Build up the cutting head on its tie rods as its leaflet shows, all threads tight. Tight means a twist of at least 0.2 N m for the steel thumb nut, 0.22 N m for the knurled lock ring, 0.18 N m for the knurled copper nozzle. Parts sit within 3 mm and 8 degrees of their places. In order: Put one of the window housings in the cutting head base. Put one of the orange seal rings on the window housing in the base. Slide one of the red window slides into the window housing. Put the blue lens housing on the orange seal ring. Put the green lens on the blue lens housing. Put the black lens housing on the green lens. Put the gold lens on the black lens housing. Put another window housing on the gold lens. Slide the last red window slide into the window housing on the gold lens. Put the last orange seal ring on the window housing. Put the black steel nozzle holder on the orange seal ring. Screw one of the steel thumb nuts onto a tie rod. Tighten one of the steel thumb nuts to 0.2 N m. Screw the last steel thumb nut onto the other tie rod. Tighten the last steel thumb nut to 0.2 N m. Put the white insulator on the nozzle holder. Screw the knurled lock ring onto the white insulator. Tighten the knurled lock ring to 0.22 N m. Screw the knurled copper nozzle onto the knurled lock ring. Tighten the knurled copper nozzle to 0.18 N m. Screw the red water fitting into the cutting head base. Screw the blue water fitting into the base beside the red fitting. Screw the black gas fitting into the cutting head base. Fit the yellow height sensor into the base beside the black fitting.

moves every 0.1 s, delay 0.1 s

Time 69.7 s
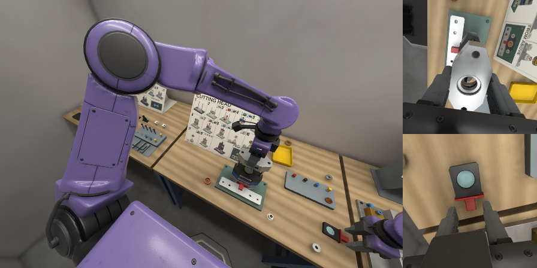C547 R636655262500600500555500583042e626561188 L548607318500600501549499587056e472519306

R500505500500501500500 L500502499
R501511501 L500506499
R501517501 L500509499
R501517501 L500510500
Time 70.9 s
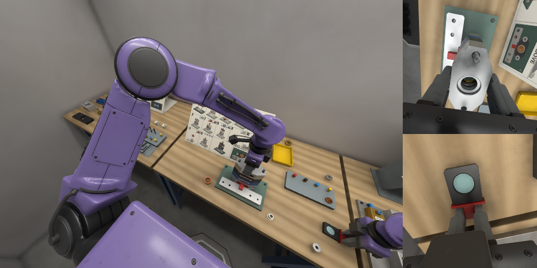C547 R637661262500600500556500583017e627561192 L549623318501600500549500587056e477524310

hold
L500502500500500501510
hold
hold
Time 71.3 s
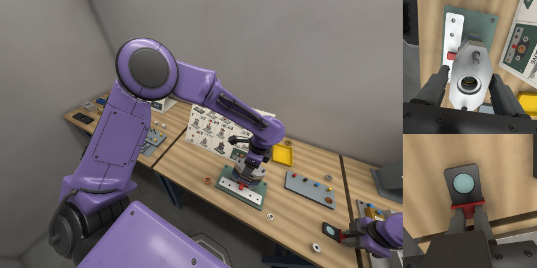C547 R637661262500600500556500583017e627561192 L549624318500600500549500587066e477525310

hold
hold
hold
R499494500500501500500 L500494500
R495489501500503500500 L499486500
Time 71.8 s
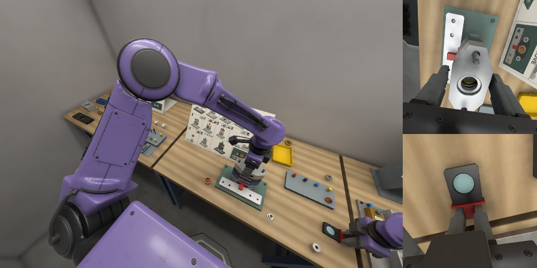C547 R637661262500600500556500583017e627561192 L549624318500600500549500587066e477525310

R481482504500509500500e498496494 L496470499
R465479506500516500500e498492498 L490457498
R447476510500521500500e497484506 L477446495
R435476512500523500500e496474517 L462443492500499500500
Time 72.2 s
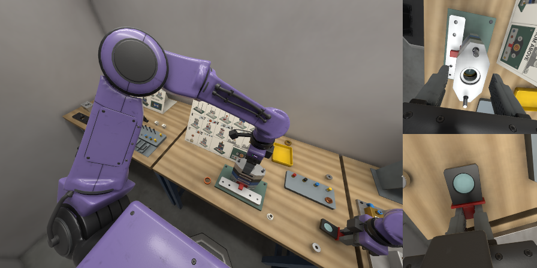C547 R627654264500600500568499573017e626558191 L546611318500600500549500587066e470519308

R428476513500525501500e494469527 L448446489
R426476513500527501500e492465533 L439453489500498500500
R426476513500529501500e489463538 L432465491500498501500e425492492
R426477514500529501500e484461544 L427476494499498501500e418511507
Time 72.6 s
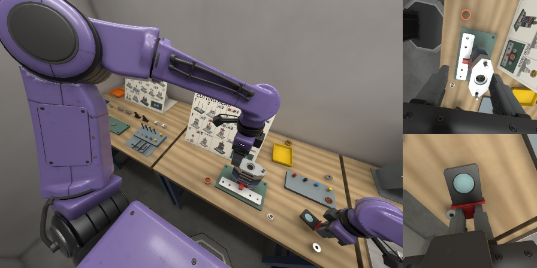C547 R603646269501600500587499549017e624547201 L528595314501600501547499588066e449512302

R426478514500529501500e478461548 L424491502499498502500e413534523
R426477515500529501500e472461550 L424504510499498501500e414553530
R426477515500528501500e466462550 L426519519e420569530
R426477515500528501500e460463549 L430528523500498501500e427578523
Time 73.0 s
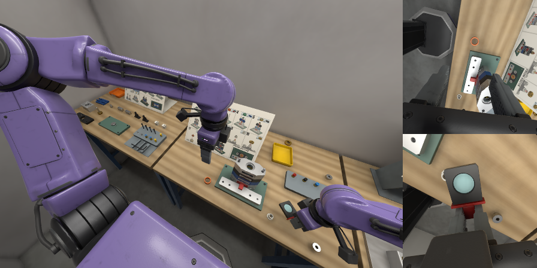C547 R579638273501600500598499517017e615533217 L503593316501600500545499589066e419526310

R426477515500526501500e455466546 L434534526e434581511
R427477517500526502500e451470543 L436537527500498502500e440583498
R429476523500527502500e448475539 L437539527500498501500e447587487
R434476530500530502500e446480536 L438540526500498501500
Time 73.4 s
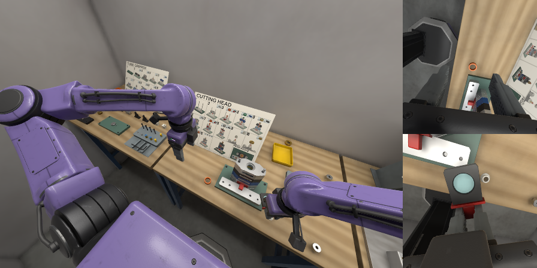C547 R555631279501600500599499486017e599522232 L481605325501600500543500590066e397555312

R444478538501529501500e452487532 L445541523500498501500
R457482541501526501500 L454540519
R473491534501519501500 L469534513501498502500
R485499524501513501500 L483525507
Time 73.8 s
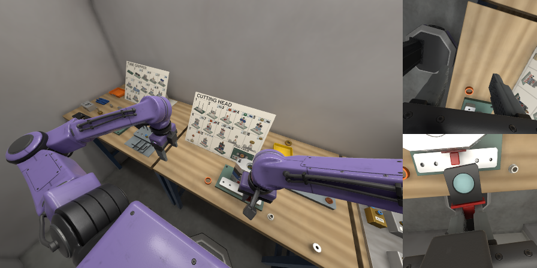C547 R540625291501600499590499457017e585518242 L465618332501600499542500591066e388580302

L493514503
R498502505 L498507500
hold
hold
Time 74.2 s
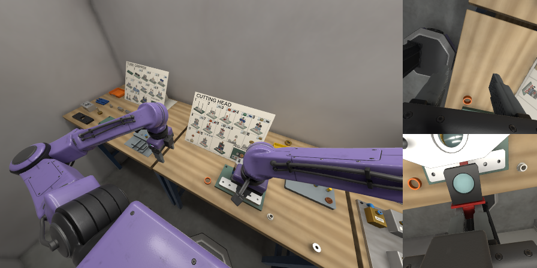C547 R537625294500600500587500452017e581519245 L462622333500600500541500591066e387583301

hold
R501500503
R502500505
R503500507
R505500509
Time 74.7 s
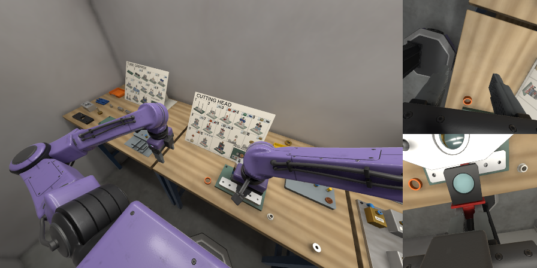C547 R538625295500600500588500452017e581519245 L462622333500600500541500591066e387583301

R508500515
R511500520
R513500524
R513501523e507511509
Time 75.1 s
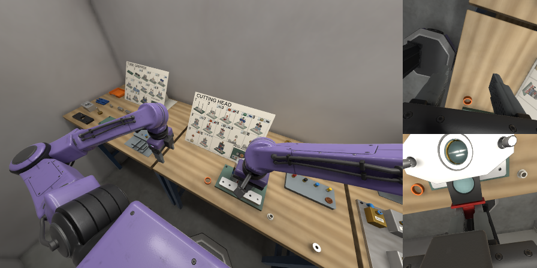C547 R541625300500600500588500452017e582521247 L462622333500600500541500591066e387583301

R510500519500500500500
R507500513
R504500507
hold
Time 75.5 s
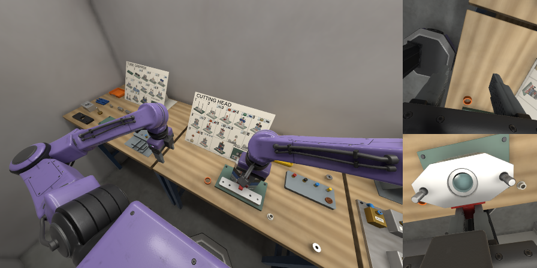C547 R544626306500600500587500452017e584524249 L462622333500600500541500591066e387583301

hold
hold
hold
R500500501500500500513
hold
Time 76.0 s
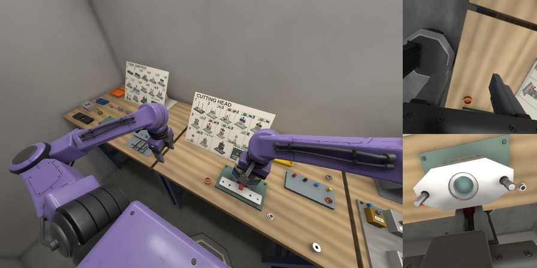C547 R544626307500600500588500452017e584524250 L463622333500600500541500591066e387583301

hold
hold
hold
hold
R500494500 L505502499
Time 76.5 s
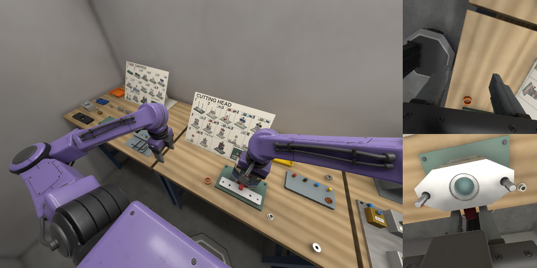C547 R544626307500600500588500452030e584524250 L462622333500600500541500591066e387583301

R502487499500499500500 L511506497
R509479492500494500500 L522512494
R520475483500486500500 L533517490
R536482469500474500500e542499462 L546523487e530435537
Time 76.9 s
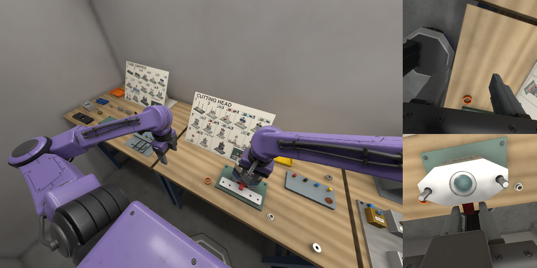C547 R547620305500600500590500457030e587522245 L469625331500600500541500591066e390575305

R549492458500464501500e555508453 L555528484e549428545
R558502451499458500500e562518446 L561532482e565436548
R561505449499456500500e560525439 L563534481500500499486e576453546
R560506448499456500500e555532433 L562536481e580472542
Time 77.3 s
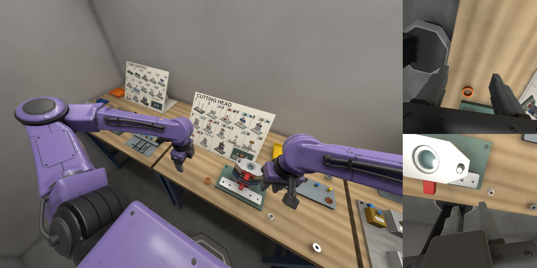C547 R563618290500600501600500500030e606526228 L487635326498600501541500591054e408552321

R559505448499455500500e550539426 L559538482e580488536
R558505447500455499500e541547421 L551538484499501498500
R559505447500455499500e533558416 L542536486
R559505447499456499500e523570415 L527529491
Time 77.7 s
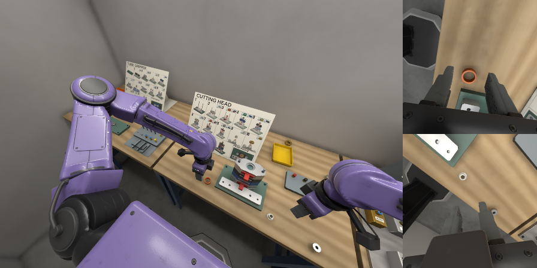C547 R583620273499600501587500549030e621541201 L504648321498600500541501591052e434550331

R558505449499456499500e512586419 L514522495
R552505453499459499500e500595430 L505513498
R545505458499463499500e490591445
R535505468499473498500
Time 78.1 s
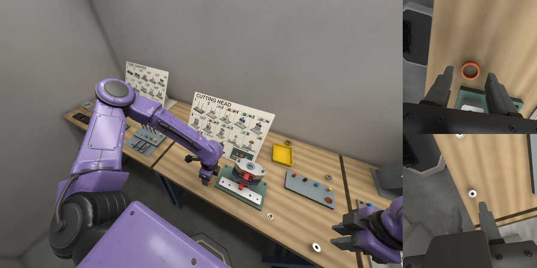C547 R601621257498600501554500584030e623572175 L508654320500600500541500591052e439553334

R525504478498481498500
R514502488
L499500501
R502500499499499499500
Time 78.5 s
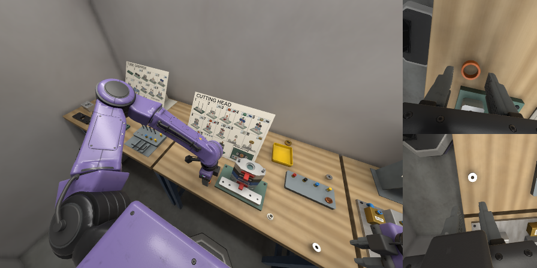C547 R608622251500600500539500592030e620583170 L508654320500600500541500591052e439553333

hold
hold
L500506500
L500512501
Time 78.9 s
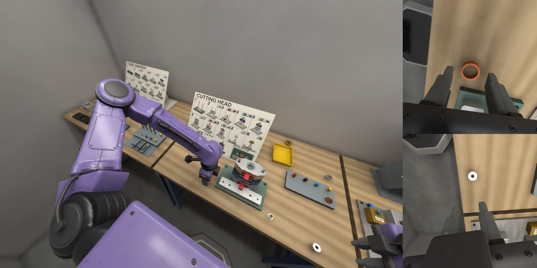C547 R608622251500600500539500592030e620583170 L508654320500600500541500591052e439553334

L500518501
L500518501
L500512500
L500506500
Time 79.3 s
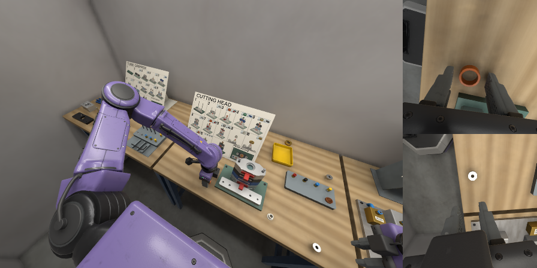C547 R608622251500600500539500592030e620583170 L508660320500600500541500591052e442556334

hold
L500500500500500500469
hold
hold
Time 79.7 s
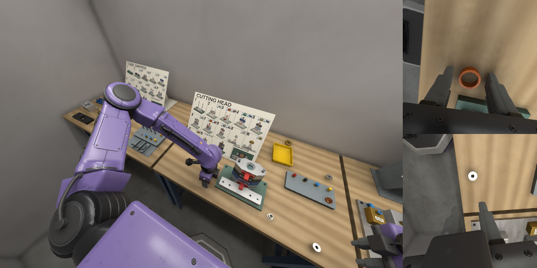C547 R608622251500600500539500592030e620583170 L508660320500600500541500591032e442556335

hold
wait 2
L500494500
L500486500
L501471500e489486495
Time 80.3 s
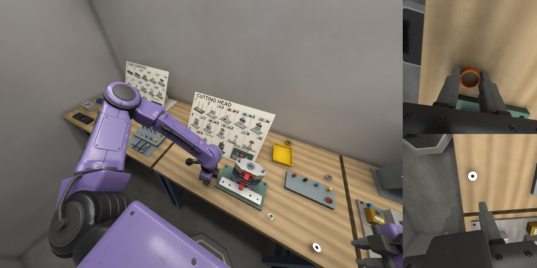C547 R608622251500600500539500592030e620583170 L508659320500600500541500591032e441555334

L502456500e484480492
L506442499500501500500
L510433499
L517428498500502500500e496465484
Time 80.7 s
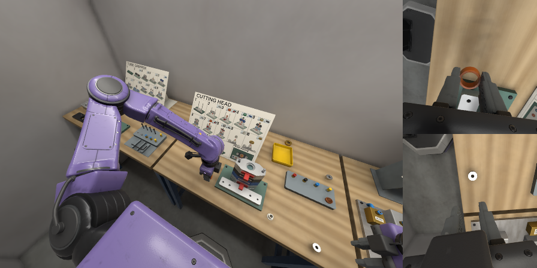C547 R608622251500600500539500592030e620583170 L510642320500600500542500591032e437547331

L524428498500502501500e505468485
L533431498500503501500e517471487
L541436497e528473489
L551444497499502500500
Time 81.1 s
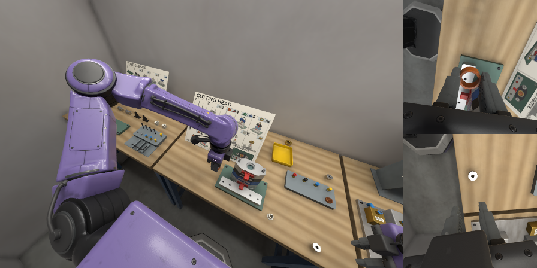C547 R608622251500600500539500592030e620583170 L519618319500600501544500590032e440536326

L559453496499502500500
L567468495500503500500
L568485495500503499500e563499492
L555510495500503499500e553511497
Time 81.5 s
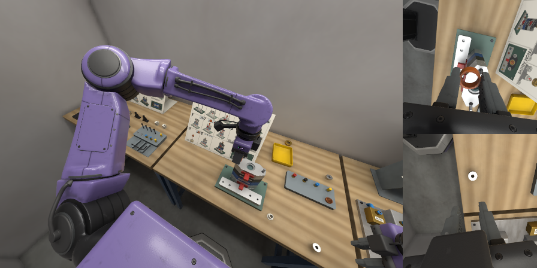C547 R608622251500600500539500592030e620583170 L540605318499600500547500588032e459531322

L538529497e538519503
L518535499
L507528501500501499500
L501516501
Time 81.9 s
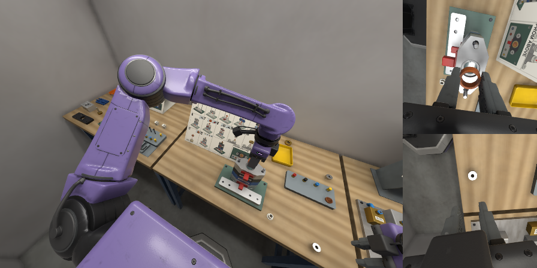C547 R608622251500600500539500592030e620583170 L550614317500600500548500588032e469536323

hold
R500500499
L500501500
hold
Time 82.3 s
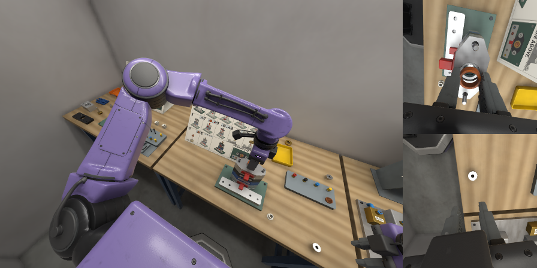C547 R608622251500600500539500592030e620583170 L550616317500600500549500587032e470537324

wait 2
L499503500
L499506500
L499508500
L500508500
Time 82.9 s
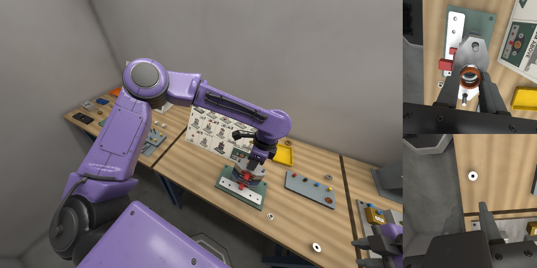C547 R608622251500600500539500592030e620583170 L550617317500600500549500587032e470538324

L500507500
L500507500
hold
hold
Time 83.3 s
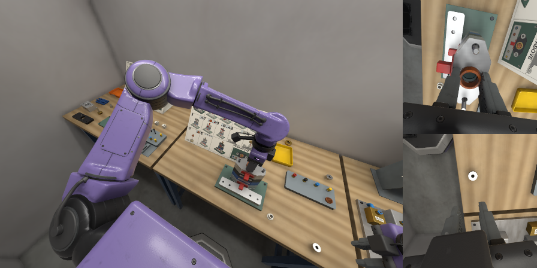C547 R608622251500600500539500592030e620583170 L550620317500600500549500587032e471538324

hold
L500501500500500500510
hold
hold
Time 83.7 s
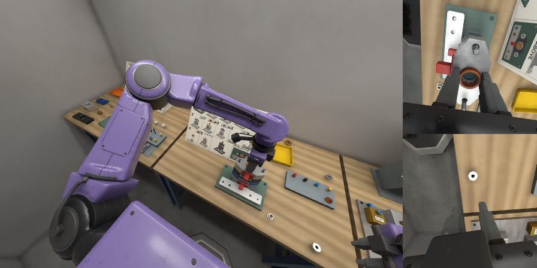C547 R608622251500600500539500592030e620583170 L550620318500600500549500587042e471538324

hold
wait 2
R500496500500503500500 L499494500
R500491500500507500540 L498486500
R500484500500517500540 L489473502e484488498
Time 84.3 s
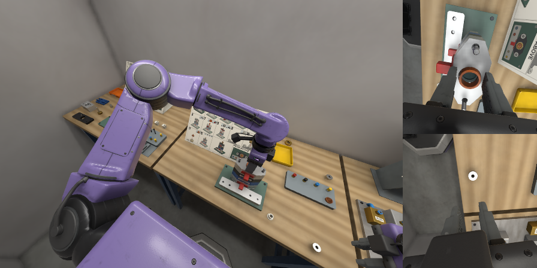C547 R608621251500600500542500591035e620583170 L550618317500600500549500587042e470537324

R500480500500526500539 L475465504e470485499
R500480500500533500500 L454471508e450487503
R499484500500534500500 L435485511e435493505
R499492500500528500500 L423498514e424501505
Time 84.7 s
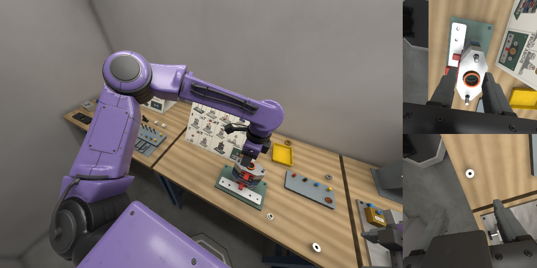C547 R608615251500600500569500572074e620580171 L537609320500600500549499587042e456533325

R499499501500519500500 L419504515e419508501
R500502500500510500500 L418506514e418515496
R500502500 L419507514e417523490
L418506514e417531483
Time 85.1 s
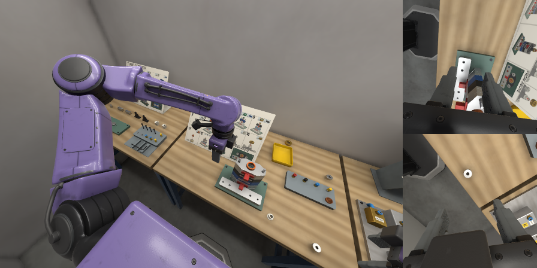C547 R608615251500600500581500559074e621580170 L511611325501600500549499587042e428538324

L418506514e418542477
L418506514e420554470
L420507513e428568465
L425507512
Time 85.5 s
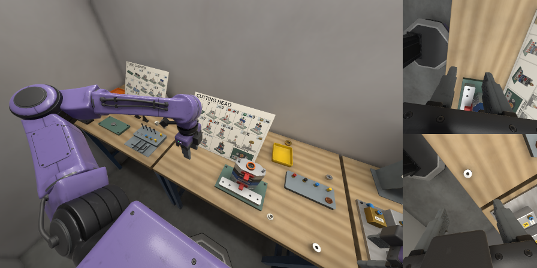C547 R608615251500600500581500559074e621580170 L483612330502600500549499587042e400555315

L434507511
L450505508
L466504506
L481502503
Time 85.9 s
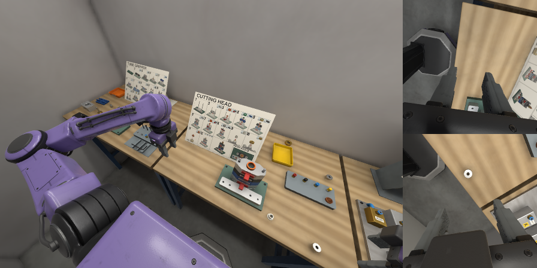C547 R608614251500600500581500559074e621580170 L465614333502600500549499587042e388578303

hold
hold
hold
B500500501
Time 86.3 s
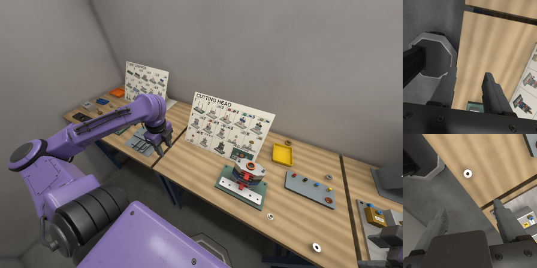C547 R608615251500600500581500559074e621580170 L462614333500600500549500587042e387581302

B504500508
B512500520
B521501536
R501501504 B529501551
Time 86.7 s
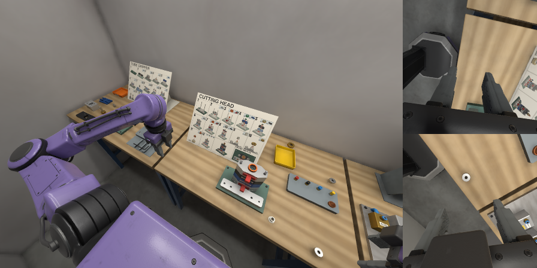C547 R608614252500600501581500559074e621580172 L462614333500600500549500587042e387581303

L500502504 B535502563
L499501502500499500500 B541503571
R499500502 B544503578
L498500500 B545503579
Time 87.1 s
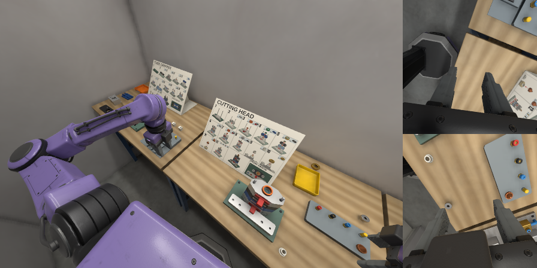C547 R608615251500600500581500559074e621579171 L462614333500600500548500588042e387581302

B545503578
B543503575
R499499499 B539503567
B532502556
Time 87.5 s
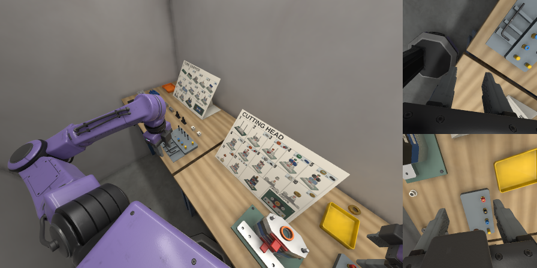C547 R608615251500600500581500559074e621579170 L462614333500600500548500588042e387581301

B525501542
R499499497 L500499498 B517501528
B508501514
R500500497 L502499498500501500500
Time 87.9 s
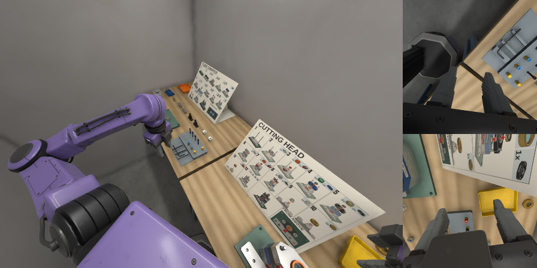C547 R608615251500600500581500559074e621579170 L462615333500600500548500588042e387581301

L501499498
hold
hold
hold
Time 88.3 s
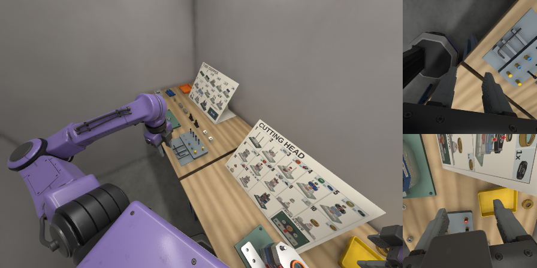C547 R608615251500600500581500559074e621580171 L462614333500600500549500587042e387580302

hold
hold
hold
R502494500 B500500500
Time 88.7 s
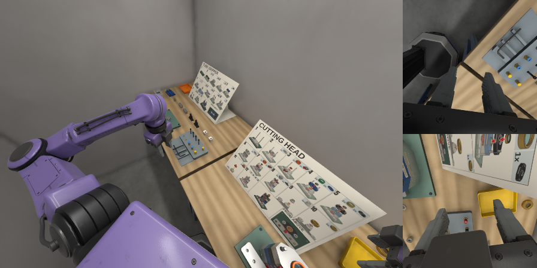C547 R608615251500600500581500559074e621580171 L462614333500600500549500587042e387580302

R506489502
R522490505
R539498508
R556512511
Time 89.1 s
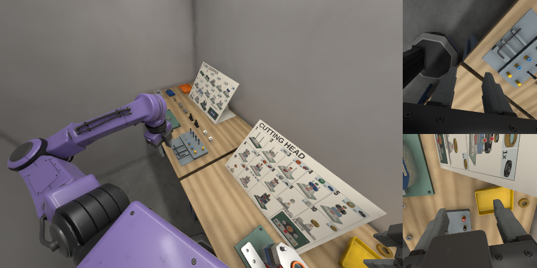C547 R614612252500600500581500559074e622578171 L462614333500600500549500587042e387580302

R563524516
R561534526
R551538538
R532539552
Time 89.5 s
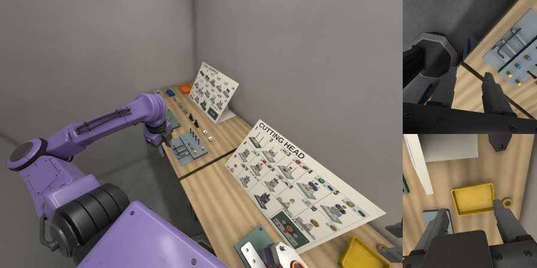C547 R633621260498600499581502559074e624570178 L462614333500600500549500587042e387580302

R513536562
R495534569e506462576
R483531570e501477578
R479530565e497490572
